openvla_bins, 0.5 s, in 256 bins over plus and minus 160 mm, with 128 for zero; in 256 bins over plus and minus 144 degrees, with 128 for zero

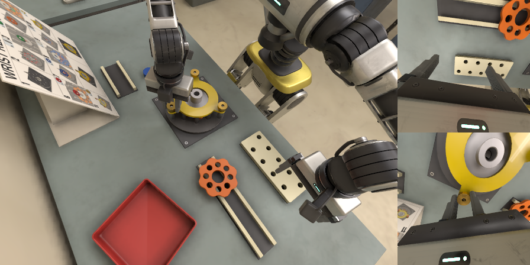R -81 -79 575, -8 46 89, 96 28 -5, 28. L 232 141 457, -8 45 89, -45 -81 37, 110. Base. Camera 566, 8 -45 -89

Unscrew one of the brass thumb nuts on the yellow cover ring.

128 128 128 132 104 81 0 128 128 128 128 128 128 255 128 128 128
